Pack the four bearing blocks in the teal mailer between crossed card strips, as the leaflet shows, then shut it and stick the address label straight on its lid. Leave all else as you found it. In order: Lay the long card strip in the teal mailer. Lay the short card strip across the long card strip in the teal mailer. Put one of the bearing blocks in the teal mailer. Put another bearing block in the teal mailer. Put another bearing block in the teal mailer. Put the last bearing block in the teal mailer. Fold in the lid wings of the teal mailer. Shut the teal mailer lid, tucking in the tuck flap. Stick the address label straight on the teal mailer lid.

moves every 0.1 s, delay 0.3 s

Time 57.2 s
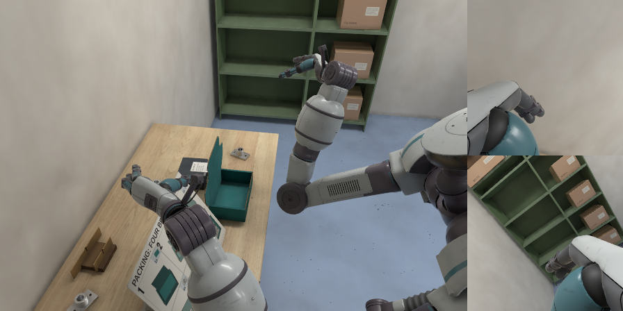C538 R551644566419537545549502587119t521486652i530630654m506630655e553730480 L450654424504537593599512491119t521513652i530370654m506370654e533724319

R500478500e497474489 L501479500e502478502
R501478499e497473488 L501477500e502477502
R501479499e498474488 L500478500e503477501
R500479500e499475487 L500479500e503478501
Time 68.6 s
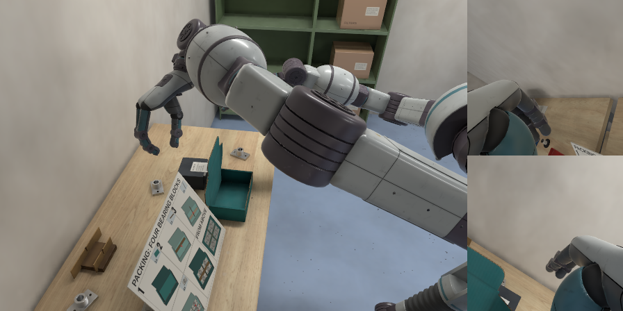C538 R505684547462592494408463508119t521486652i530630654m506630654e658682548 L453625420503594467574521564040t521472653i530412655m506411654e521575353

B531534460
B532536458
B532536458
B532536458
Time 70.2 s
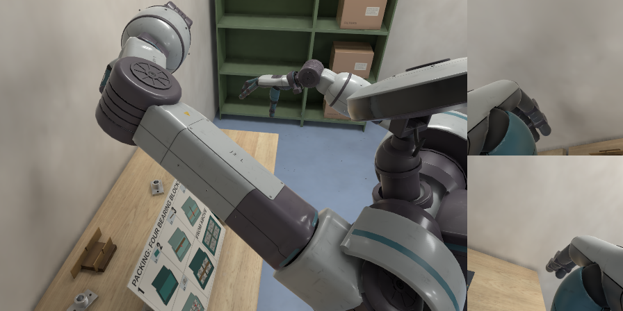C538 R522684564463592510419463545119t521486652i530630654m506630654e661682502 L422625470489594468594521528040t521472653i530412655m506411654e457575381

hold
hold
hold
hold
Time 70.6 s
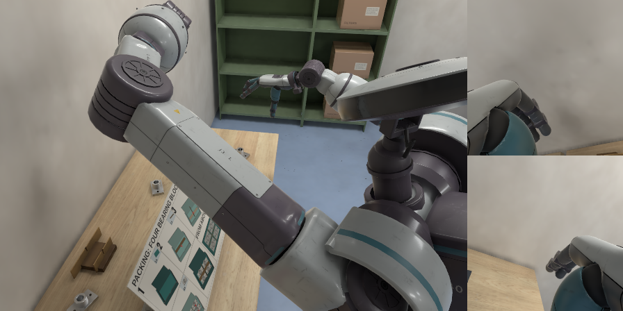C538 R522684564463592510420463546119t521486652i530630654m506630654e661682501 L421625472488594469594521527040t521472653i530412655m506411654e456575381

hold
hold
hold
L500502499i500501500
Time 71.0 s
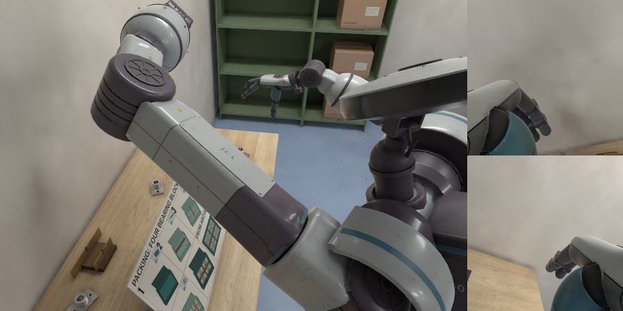C538 R523684565463592510420463546119t521486652i530630654m506630654e661682501 L422625472488594469594521527040t521472653i530412655m506411654e456575381

L494513491502502500500t500496500i500504500m500504500e496492486
L487526483505504500500t500495500i500505500m500505500e485496471
L483535476508506500500t500495500e471511460
L482542473509507500500t500498500m500501500e467519455
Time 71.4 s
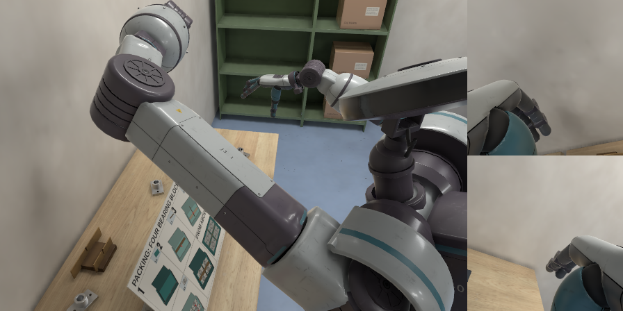C538 R523684565463592510420463546119t521486652i530630654m506630654e661682501 L421626471488594469594521526040t521472653i530413655m506412654e455574379

L481545472509507500500t500493499i500505499m500502500e470519454
L482544474509507499500t500501500i500501500m500499500e473520454
L483544474509507499500t500495499i500504499m500502500e475523454
L482545474509507499500t500502500i500498500m500501500e478523454
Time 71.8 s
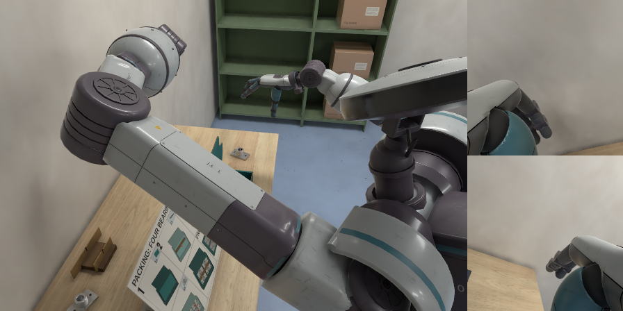C538 R523684564463592510420463546119t521486652i530630654m506630654e661682501 L415639463485597479596519521030t522467653i530417655m506416654e446578366

L481547473508507499500e481527456
L481544474509508499500e483527453
L481545474509508498500e486527454
L480545474509507498500e489527454
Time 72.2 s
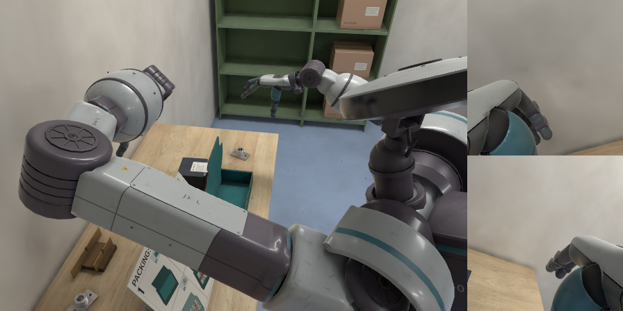C538 R523684565463592510420463546119t521486652i530630654m506630654e661682501 L407660452484598493598517512025t522464653i530420654m506417654e435588346

L480547474509507497500e490533454
L479545476509507498500e493532455
L479547475509507498500e496530456
L478543475509507498500e499528456
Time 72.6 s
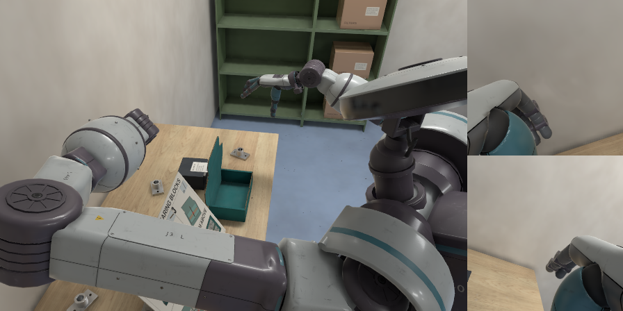C538 R523684564463592510420463546119t521486652i530630654m506630654e661682501 L399679441486599507599514503028t521466653i530418654m506418654e429599326

L480546472509508497500e501531457
L481546472509507497500e503529459
L481546474508506497500e504527467
L481547480506505497500e503526478
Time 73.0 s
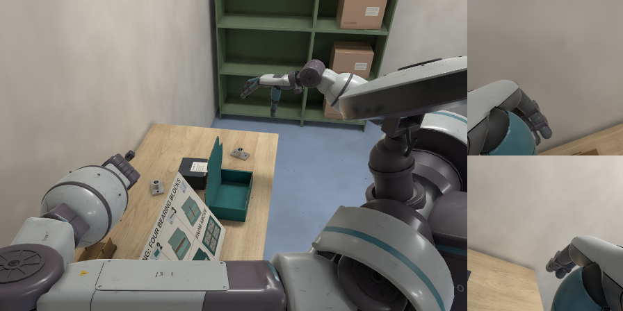C538 R523684565463592510420463546119t521486652i530630654m506630654e661682501 L389701430492597522599510492028t522466653i530418654m506418654e428616304

L482543490504503499500e500522495
L484537499
L490521503
hold
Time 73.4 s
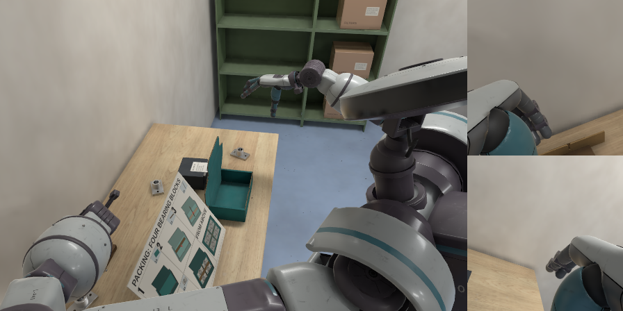C538 R523684564463592510420463546119t521486652i530630654m506630654e661682501 L382721420498595532598507484028t521466653i530418654m506418654e429626295

hold
hold
hold
hold
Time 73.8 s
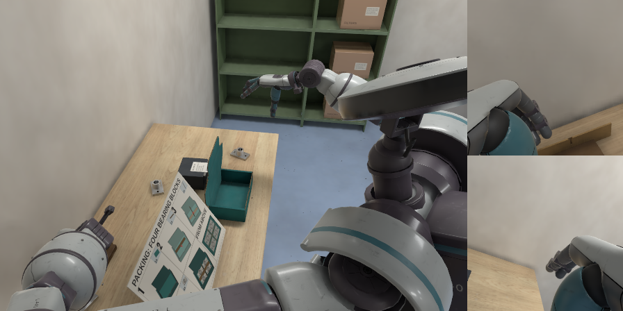C538 R522684565463592510420463546119t521486652i530630654m506630654e661682501 L379729421498594533598508484028t522466653i530418654m506418654e428629297

L498500501
L498500500
L499500500
hold
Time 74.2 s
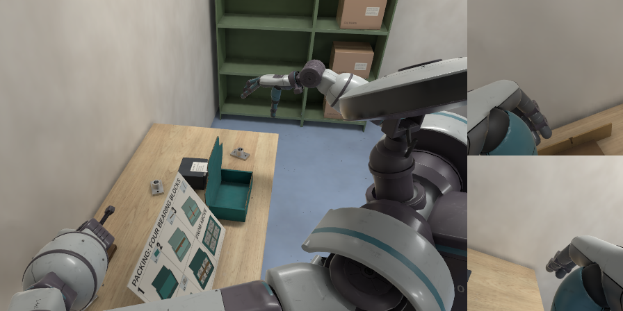C538 R523684565463592510420463546119t521486652i530630654m506630654e661682501 L379729421498594533598508484028t522466653i530418654m506418654e428629297

hold
L491503502m500501500
L482508504t500496500i500504500m500505500
L482518507e497507517
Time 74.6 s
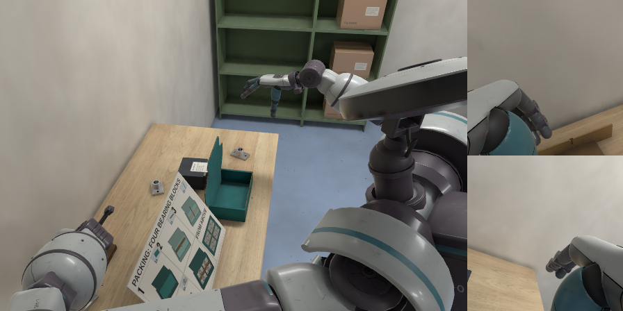C538 R523684564463592510420463546119t521486652i530630654m506630654e661682501 L378729421498594533598508484028t522466653i530418654m506418654e428629297

L486526510500499500500m500505500e497511520
L492528510t500497500i500504500m500505500e498515519
L496524508i500504500m500505500e499515515
L499516506t500497500i500504500m500505500e499510510
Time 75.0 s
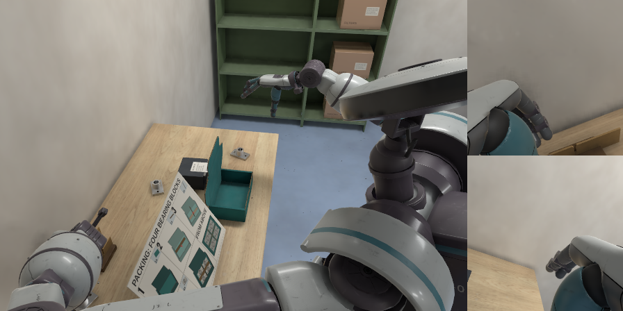C538 R523684564463592510420463546119t521486652i530630654m506630654e661682501 L372734423498594533598508484021t522463653i530421654m506422654e427631301

L500510503t500497500i500504500m500505500
Lt500497500i500504500m500505500
Lt499497500i500504500m500505500
L500501500t499497500i500504500m500505500
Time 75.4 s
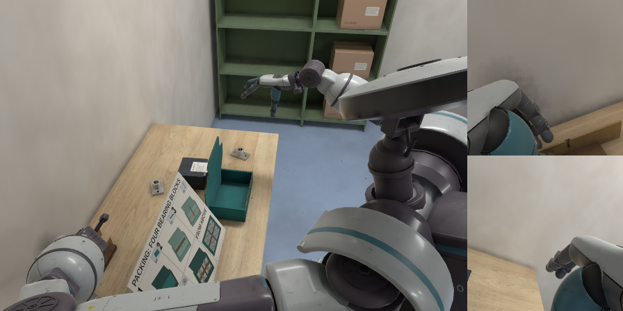C538 R523684564463592510420463546119t521486652i530630654m506630654e661682502 L370744426498594533599508485012t522460653i530426654m506429654e426637309

Lt500497500i500504500m500504500
L500500500t500496500i500505500
Lt500499500i500505500m500501500
Lt501496499i500502499m500503499
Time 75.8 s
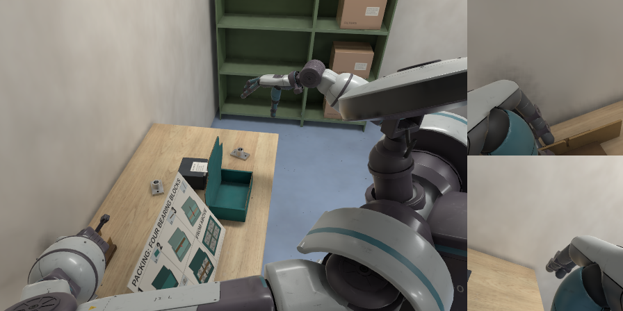C538 R523684565463592510420463546119t521486652i530630654m506630654e661682502 L370744426498594533598508485003t521456653i530431655m506434655e426637309

Lt501490496i500505497m500505497
Lt502484494i500508495m500507496
L501500499
Lt501485495i499508497
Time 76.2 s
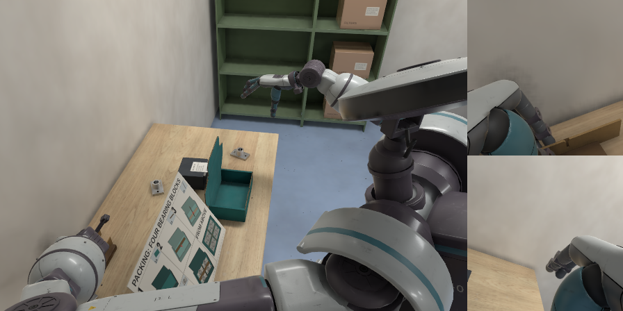C538 R523684565463592510420463546119t521486652i530630654m506630654e661682502 L370744426497594533598508485000t522455653i530434654m506435655e426637309

L500499500
hold
Lm501507497
L500499500
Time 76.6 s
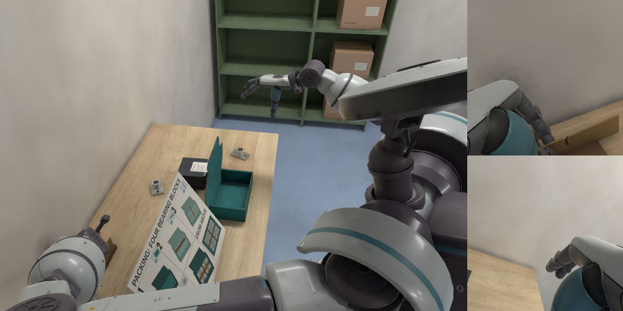C538 R523684565463592510420463546119t521486652i530630654m506630654e661682502 L370744426497594533598508485000t521453652i530435653m505436654e427637308

L500495500
L500490500
L500486500
L501482500
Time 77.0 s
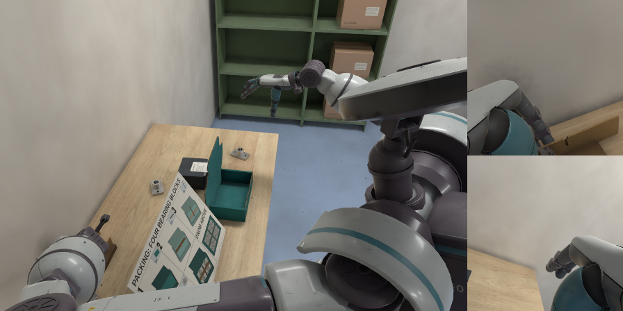C538 R523684565463592510420463546119t521486652i530630654m506630654e661682502 L370743426497594533598508485000t521453652i529435653m505436654e427637308

L503476499e500485495
L507471500e501481492
L512467501e501482491
L518464503e502482489
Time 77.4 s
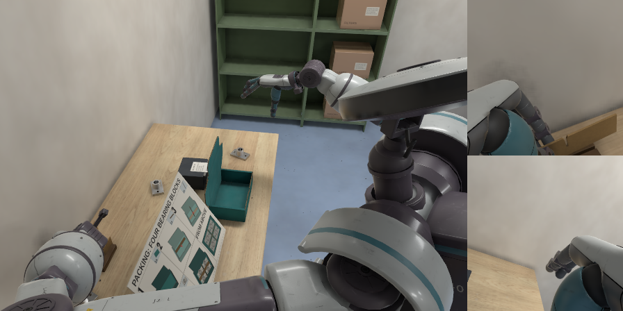C538 R523684565463592510420463546119t521486652i530630654m506630654e661682501 L371735426497594533599508485000t521453652i529435654m505436654e427632306

L524460506e502480491
L528457509500500499500e502478494
L532459510e502479496
L533459512e502480499
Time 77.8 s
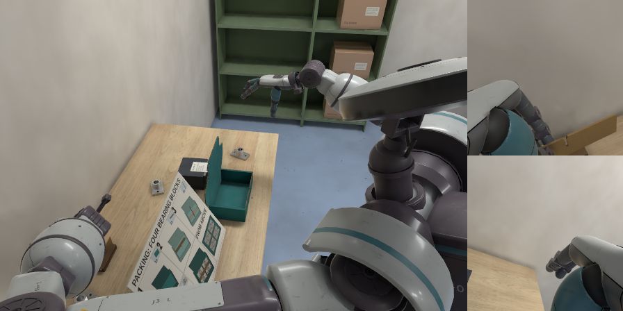C538 R522683565463592510420462546119t521486652i530630654m506630654e661682501 L378718428497594534598509485000t521453652i529435654m505436654e428624301

L534460513499499498500e501480504
L535463513e501479507
L537464514499499498500
L538462514
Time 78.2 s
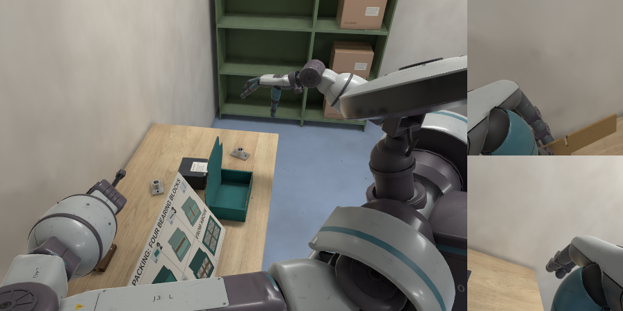C538 R523684565463592510420463546119t521486652i530630654m506630654e661682501 L392701432498594534599507486000t521453652i529435654m505436654e428616301

L540467513499500498500e501482512
L541468514499499498500e501480515
L543471514499499498500e502479520
L545475514499499498500e502481522
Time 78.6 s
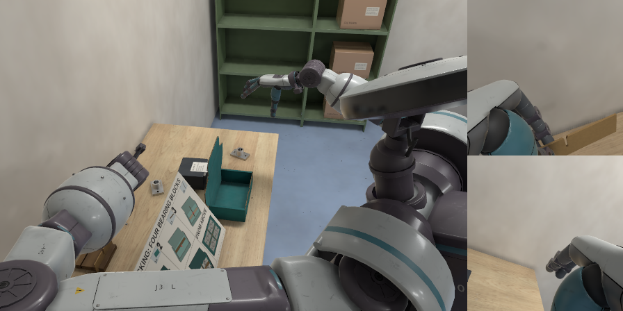C538 R523684564463592510420463546119t521486652i530630654m506630654e661682501 L409685438499594533599505487000t521453652i529435654m505436654e429608304

L547477515499500498500e502484525
L548482514499500498500e502485526
L549486514499499498500t500486496e503485531
L551492513499499498500e503487533
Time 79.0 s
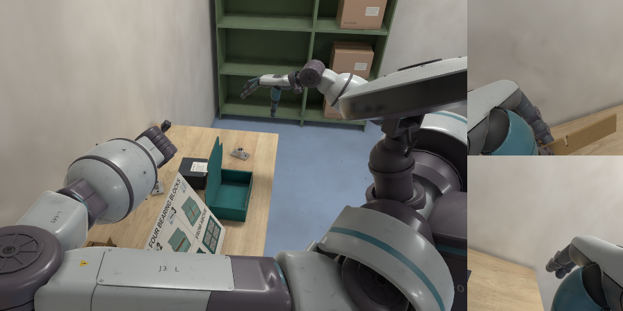C538 R523684565463592510420463546119t521486652i530630654m506630654e661682501 L426675443501594533599503489000t521453652i529435654m505436654e429602310

L552497513499499498500e504488536
L552502513499499498500e505491540
L551507513e506495543
L550513514500500498500e506501544
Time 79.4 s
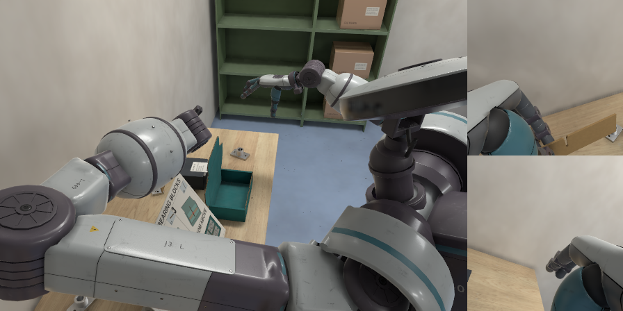C538 R523684564463592510420463546119t521486652i530630654m506630654e661682501 L447670449503595532599501490000t521453652i529434654m505436654e430596323

L548515516500499498500e508501547
L545520518499499498500e510507551
L541525522e511513552
L536528525500500499500e513514550
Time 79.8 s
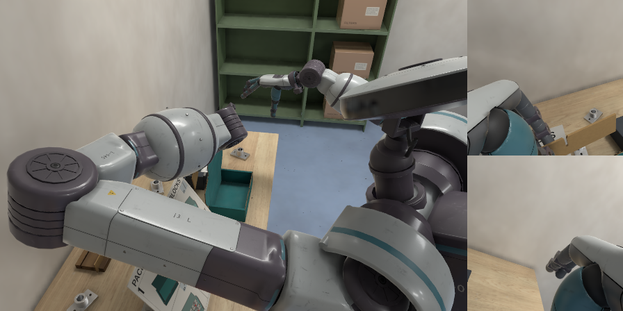C538 R523684565463592510420463546119t521486652i530630654m506630654e661682501 L470673456504594533600499491000t521453653i529434654m505436654e432593341

L531533527e514520549
L524535530e514523545
L519539530e513531540
L513539532e509546532
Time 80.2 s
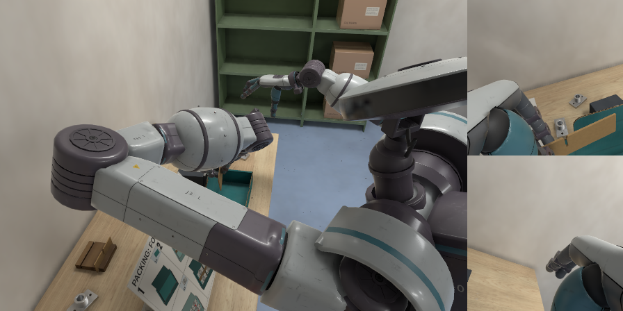C538 R523684565463592510420463546119t521486652i530630654m506630654e661682502 L488686468505595532600497492000t521453653i529434654m505436654e439600369

L507540533e505560524
L502544531e506561519
L499544530e509545517
L497541526e509539512
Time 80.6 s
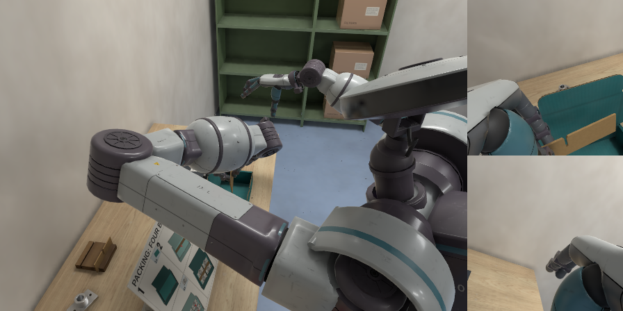C538 R523684565463592510420463546119t521486652i530630654m506630654e661682501 L494704482506595531600497492000t521453653i529434654m505436654e443619384

L495538518e505545503
L493527510
L495513504
hold
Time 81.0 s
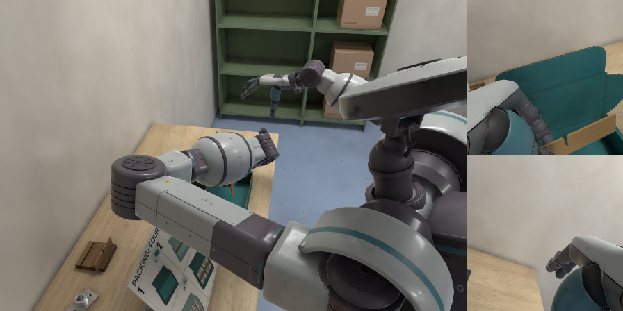C538 R523684565463592510420463546119t521486652i530630654m506630654e661682501 L493722493506595531600496492000t521453653i529434654m505436654e447639390

hold
Lt499486495i500508497m501507496
L500504500501502502500
L500512500501505505500
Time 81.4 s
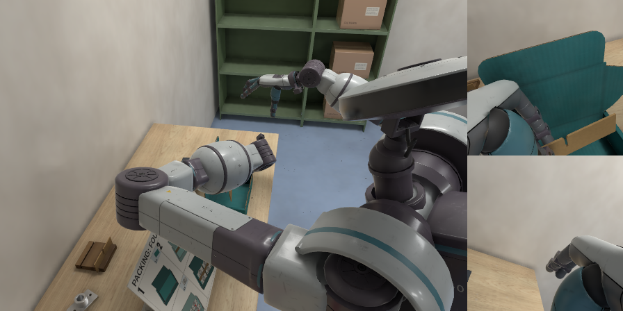C538 R522684564463592510420463546119t521486652i530630654m506630654e661682501 L492725494506595532600497492000t521453653i529434654m505436654e447642390

L500517499501507508500
L500518500501507509500e503519501
L501519500501506507500e503524498
L501523499501504505500
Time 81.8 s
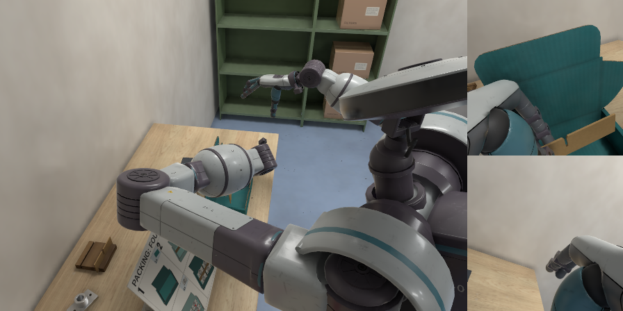C538 R523684565463592510420463546119t521486652i530630654m506630654e661682501 L492729494502595532599502487000t521453652i529434654m506436654e447643390

L500521500501503504500e504518499
L501523500e503527495
L500519500e502526493
L499513500
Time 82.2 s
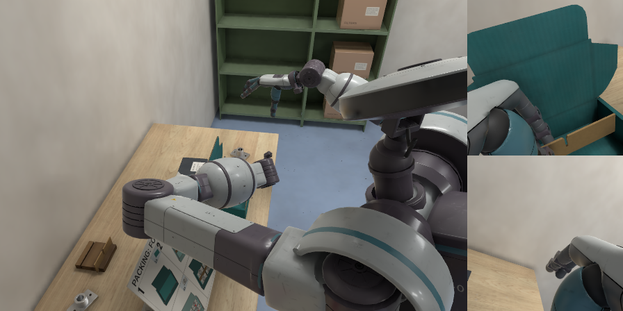C538 R523683565463592510420463546119t521486652i530630654m506630654e661682501 L492737494495594533597512479000t521453652i529434654m506436654e449650390

L499507500
hold
L501501500
hold
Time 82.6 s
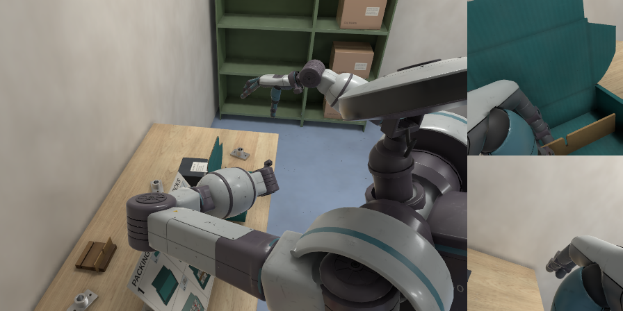C538 R523684565463592510420463546119t521486652i530630654m506630654e661682501 L492745494495594533597513478000t521453652i529434654m506436654e450660389

hold
Lt499493498i500504499m500503499
Lt500501500i500501500m500501500
Li500499500m500499500
hold
Lt500500499i500499500m500499500
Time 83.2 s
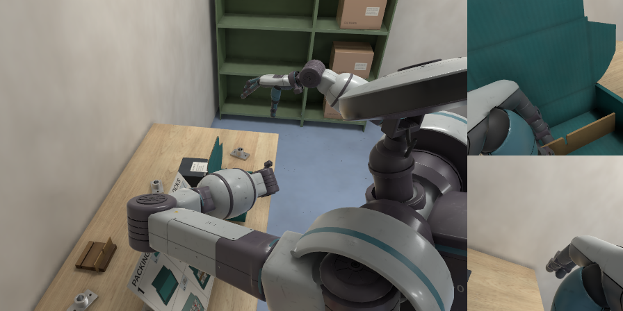C538 R523684565463592510420463546119t521486652i530630654m506630654e661682501 L492745494495594533597513478000t521453652i529434654m506436654e450660389

Lt500501500i500499500m500499500
Lt500505500i500494500m500494500
Lt500507501i500493500m500490500
Lt500505500
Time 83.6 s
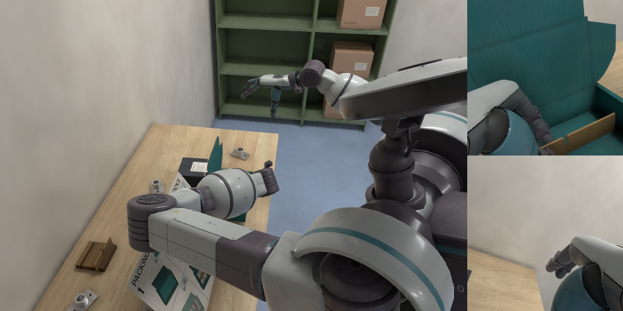C538 R523684565463592510420463546119t521486652i530630654m506630654e661682501 L492745494495594533597513478001t521455653i529432654m506435654e450660389

Lt500501500
hold
Lt500498500
hold
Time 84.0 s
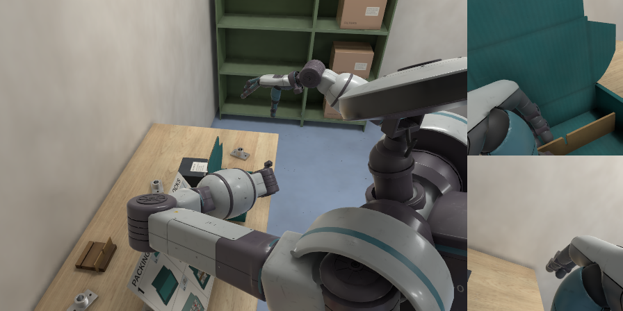C538 R523684565463592510420463546119t521486652i530630654m506630654e661682501 L492745494495594533597513478014t521461653i529426654m506426654e450660389

hold
hold
hold
hold
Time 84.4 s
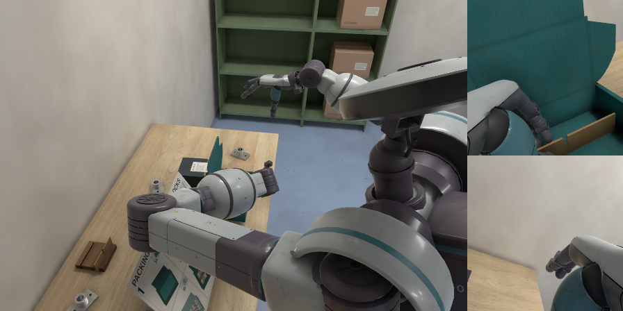C538 R523684565463592510420463546119t521486652i530630654m506630654e661682501 L492745494495594533597513478014t521459653i529425654m505425655e450660389

hold
hold
Le501485507
Le502472514
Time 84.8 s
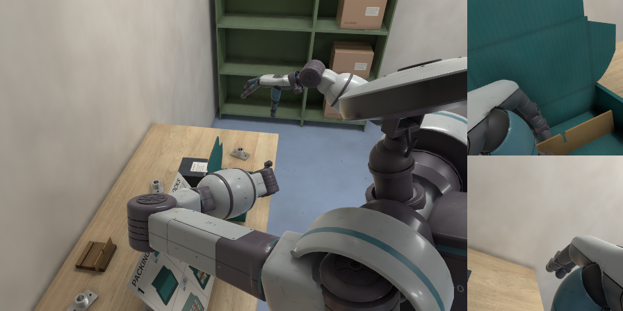C538 R523684565463592510420463546119t521486652i530630654m506630654e661682501 L492745494495594533597513478014t521459653i529425654m505425655e450660389

Le503468516
Le505470516
Le507469516
Le505477511
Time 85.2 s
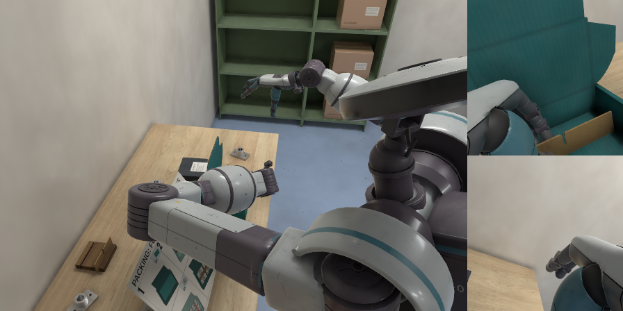C538 R523684565463592510420463546119t521486652i530630654m506630654e661682501 L492745494495594534597513478014t521459653i529425654m505425655e451654392

hold
hold
hold
hold
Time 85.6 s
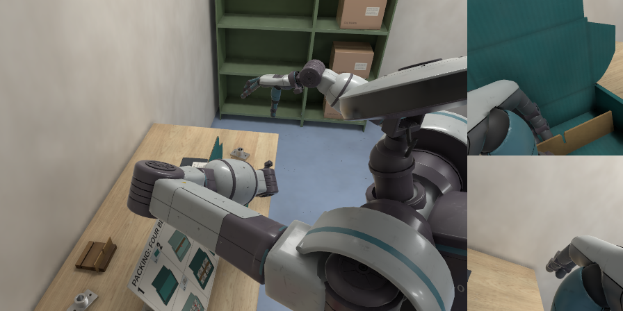C538 R523684565463592510420463546119t521486652i530630654m506630654e661682501 L492745494495594534597513478014t521459653i529425654m506425655e453642398

hold
R500495498500495500500 L500498500t500504501i501495501m500496500
R499491495500490500500 L500495500499500500500t500507501i501492501m500493500e497506495
R498492494500488500500 L502490500t500507500i500493500e495512491
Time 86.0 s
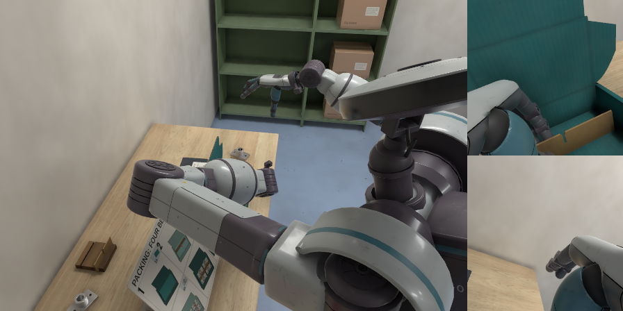C538 R523684565463592510420463546119t521486652i530630654m506630654e661682501 L492745494495594533597513478014t521459653i529425654m506425655e453642398

R497497493500488500500 L503487499e494515489
R496501494500487500500 L504482499e494513489
R495504494499486500500 L505479499e494513490
R495507495499487500500 L509479499e497513493
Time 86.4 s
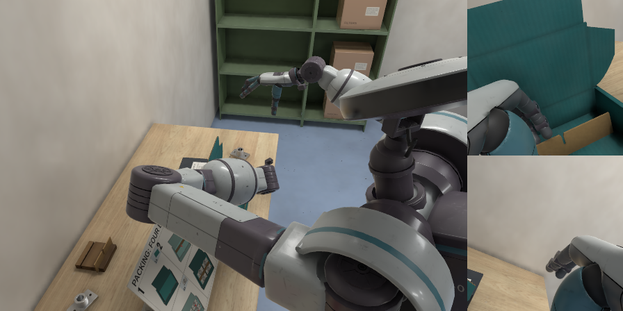C538 R522681562462592505414463534119t521486652i530630654m506630654e661679503 L493742494495594532597513478027t521465653i530418655m505418655e452645396

R495509496500487500500 L512479498
R496508497500486500500 L512473495
R497509498499486500500 L509469490e496485498
R497510498500486500500 L504465479e490480490
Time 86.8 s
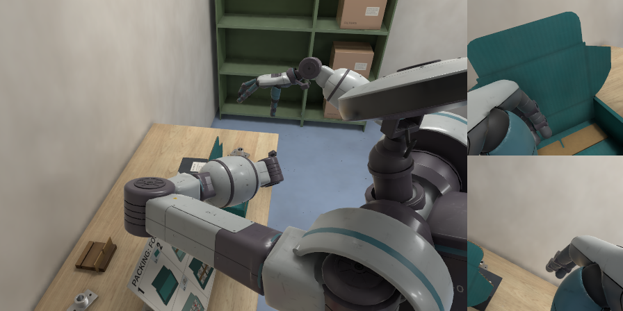C538 R520683559462592497408462514119t521486652i530630654m506630654e655681505 L496731493495594532597512478028t521466653i529418654m505418655e449650392

R496509497500487500500 L499464469e484478482
R496509496500487499500 L493465464499500500500e481478476
R497510497500486499500 L487466464497499500500e481468475
R498510498500486499500 L480465468494499500500e483460475
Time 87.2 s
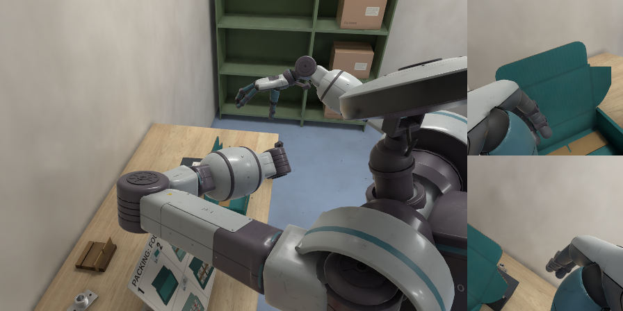C538 R519687558462592489408462496119t521486652i530630654m506630654e649684506 L499718486495594533597513478028t521466653i529418654m505418655e447645390

R499511498499487499500 L475464474492499500500e485462473
R499511498499487499500 L470464481490499500500e486467472
R499510499500486500500 L465464487490499500500e489468473
R499511499500486499500 L461466491490499500500e491471475
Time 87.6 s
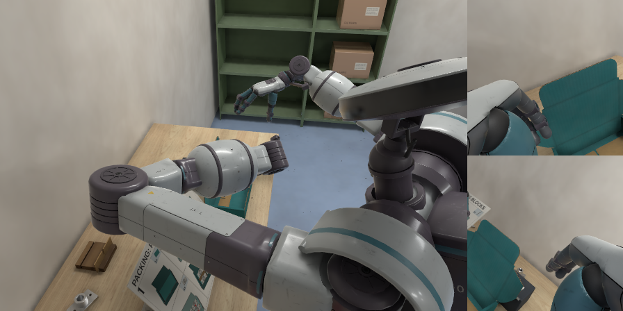C538 R518692556466592481411462475119t521486652i530630654m506630654e638686508 L491701470494596527597512479028t521466653i529418654m505418655e438628376

R499511498500487499500 L460466495491499500500e493471476
R500512499500488499500 L458469499491499501500
R500510499500489499500 L456471501491499501500
R500508500500494499500 L454479500491499500500
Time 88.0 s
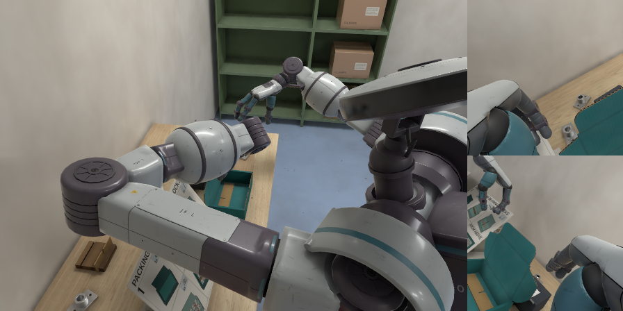C538 R518696555470592475417462459119t521486652i530630654m506630654e632686509 L477688465494599515597509479028t521466653i529418654m505418655e434618367

L451485499491499500500e497487485
L449494497492499501500e498491488
L449502495492499501500e497497488
L451511494492499501500e497503491
